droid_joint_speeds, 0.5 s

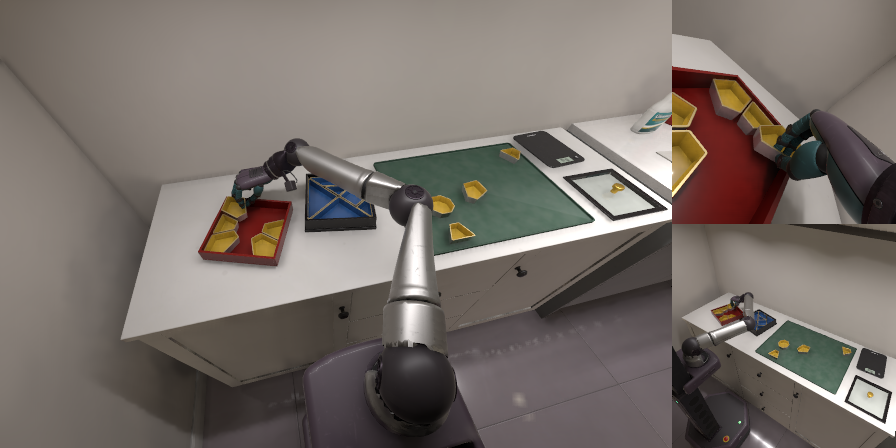R joints 22 87 88 62 -34 57 -71, 640 279 52, 4 38 -92, -6 92 38, 0, tips 14 40 124, 24 53 125, 5 53 126, -10 43 56, -22 42 51. Torso joints 671. Base. Camera 18 136 651, 62 -15 -77, -23 -97 0

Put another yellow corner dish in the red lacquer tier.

[0.00, 0.04, 0.02, 0.00, -0.04, 0.00, -0.01, 1.00, 0.000, 0.000, 0.000, 0.000, 0.000, 0.000, 0.000, -0.003, -0.002, 0.000, 0.000, 0.000, 0.000, 0.000, 0.000, 0.000, 0.000, 0.000, 0.000]
